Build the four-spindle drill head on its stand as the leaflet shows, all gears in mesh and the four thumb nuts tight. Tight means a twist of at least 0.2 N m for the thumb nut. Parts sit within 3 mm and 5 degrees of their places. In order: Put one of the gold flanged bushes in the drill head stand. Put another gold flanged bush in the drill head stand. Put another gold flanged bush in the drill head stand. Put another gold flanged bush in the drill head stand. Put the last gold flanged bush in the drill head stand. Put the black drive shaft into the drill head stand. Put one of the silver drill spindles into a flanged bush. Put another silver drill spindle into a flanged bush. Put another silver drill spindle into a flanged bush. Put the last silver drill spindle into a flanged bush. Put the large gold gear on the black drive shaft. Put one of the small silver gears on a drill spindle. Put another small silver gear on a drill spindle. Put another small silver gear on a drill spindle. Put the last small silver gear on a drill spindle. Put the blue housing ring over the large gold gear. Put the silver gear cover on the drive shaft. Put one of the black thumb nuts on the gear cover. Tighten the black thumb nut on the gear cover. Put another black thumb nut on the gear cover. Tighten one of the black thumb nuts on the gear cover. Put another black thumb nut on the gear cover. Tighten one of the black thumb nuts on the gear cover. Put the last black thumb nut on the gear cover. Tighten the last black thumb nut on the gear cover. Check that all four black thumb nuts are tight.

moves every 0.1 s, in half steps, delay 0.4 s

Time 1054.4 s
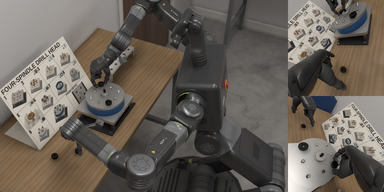C543 R450817603500600500404500471014t506526624i524567625m507545569r490542562l478541556e503761684 L430833532500600500533500406072t515512623i515394624m506456574r490460566l479461560e496786460

Ri499500500r500499501
Ri499500500l500499501
hold
Rr500499501
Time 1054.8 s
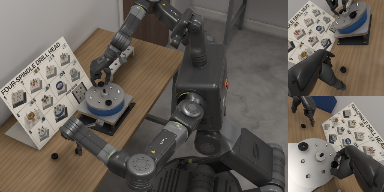C543 R450817603500600500404500471018t515524624i516570625m506544574r490542565l479540559e504761684 L430833532500600500533500406072t515512623i515394624m506456574r490460566l479461560e496786460

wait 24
Rt500504500i499496500
Rt500505500i499495500
Rt500505500i500494500
Rt500502500i501494500
Rt500501500i500498500
Rt501505498i501494498m500500499r500500499l500500499
Rt501510498i501491497m500500497r500500497l501500497
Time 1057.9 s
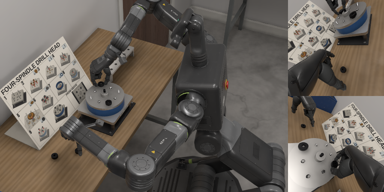C543 R450817603500600500404500471013t515527624i515567626m506544574r490540566l479539560e504761684 L430833532500600500533500406072t515512623i515394624m506456574r490460566l479461560e496786460

hold
Ri501491498m500500497r500500497l501501497
Rm500500497r500500497l501501497
Rm500500497
Rm500500497r500500497l500500498
hold
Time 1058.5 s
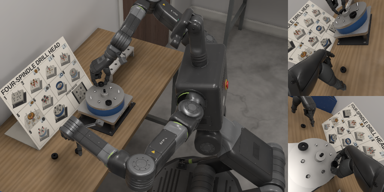C543 R450817603500600500404500471011t515528624i515564625m506544571r490540563l479539557e504761684 L430833532500600500533500406072t515512623i515394624m506456574r490460566l479461560e496786460

Rm500500497r500501497l500500498
hold
Rm500500497r500501498l500501498
hold
Rm500501498r500501498
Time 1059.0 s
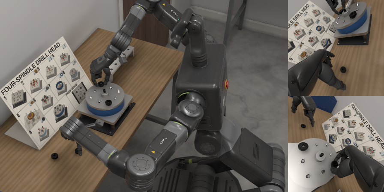C543 R450817603500600500404500471011t515528625i515565626m506544567r490540560l479540554e504761684 L430833532500600500533500406072t515512623i515394624m506456574r490460566l479461560e496786460

hold
Rr500501499l500501499
hold
hold
Rr500501499
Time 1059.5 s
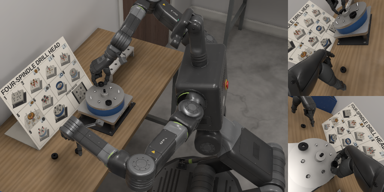C543 R450817603500600500404500471012t515528625i515565626m506545563r490541556l479541551e504761684 L430833532500600500533500406072t515512623i515394624m506456574r490460566l479461560e496786460

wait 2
Rt501507498i501493498m500500501r500500501l500500501
Rt500498500i500503500m500500502r500499502
Rt499495500i500505500m500500503r500499503l500499502
Rt495496500i505504500l501499502
Rt489500500i511499500m500500502r500500502l501499502
Rt485505500i514494500m500500502r500500502
Rt487508500i512493500l500500501
Rt495509500i505492500m500500502l500500501
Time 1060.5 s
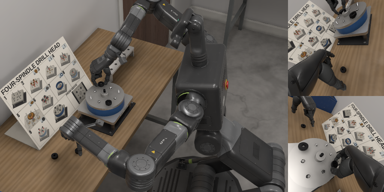C543 R450817603500600500404500471015t515526625i515567626m506545565r490542557l478541552e504761684 L430833532500600500533500406072t515512623i515394624m506456574r490460566l479461560e496786460

Rt504510500i498491499r500500501l500500501
Rt509511499i494489497
Rt510507500
Ri496495498m500500501l500500501
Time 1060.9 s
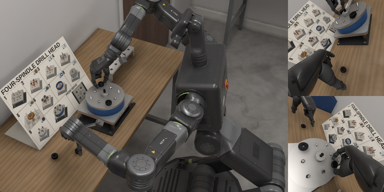C543 R450817603500600500404500471011t500528625i530564626m506545568r490541560l479540554e504761684 L430833532500600500533500406072t515512623i515394624m506456574r490460566l479461560e496786460

Rt509506499i495495498r500499501
Rt510506499i494496498
Rt511506498i494495497
Rt512507498i494495497
